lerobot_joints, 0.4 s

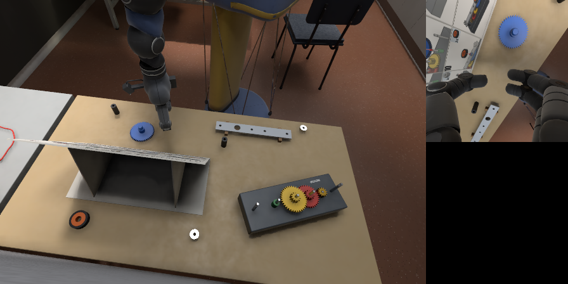R joints 17 135 -86 125 -21 11 -51, 106 -792 940, 0 1 -100, -77 64 1, 34, tips 0 -29 158, 15 28 160, -15 28 160. Torso joints 721. Base. Camera 465 -1059 1472, -29 45 -85, 80 59 4
{"j1.pos": 17.2, "j2.pos": 135.5, "j3.pos": -86.0, "j4.pos": 124.7, "j5.pos": -20.7, "j6.pos": 11.1, "j7.pos": -51.3, "grip.pos": 22, "thumb_x.pos": 0.0, "thumb_y.pos": -28.8, "thumb_z.pos": 158.5, "index_x.pos": 15.2, "index_y.pos": 27.8, "index_z.pos": 160.2, "middle_x.pos": -15.2, "middle_y.pos": 27.7, "middle_z.pos": 160.3, "t1.pos": 721.1, "forward.pos": 0.0, "left.pos": 0.0, "turn_left.pos": 0.0}

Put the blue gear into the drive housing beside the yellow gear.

{"j1.pos": 19.5, "j2.pos": 135.0, "j3.pos": -96.3, "j4.pos": 119.5, "j5.pos": -15.4, "j6.pos": 13.7, "j7.pos": -58.6, "grip.pos": 22, "thumb_x.pos": 0.0, "thumb_y.pos": -28.7, "thumb_z.pos": 158.5, "index_x.pos": 15.2, "index_y.pos": 27.7, "index_z.pos": 160.2, "middle_x.pos": -15.2, "middle_y.pos": 27.5, "middle_z.pos": 160.3, "t1.pos": 721.0, "forward.pos": 0.0, "left.pos": 0.0, "turn_left.pos": 0.0}
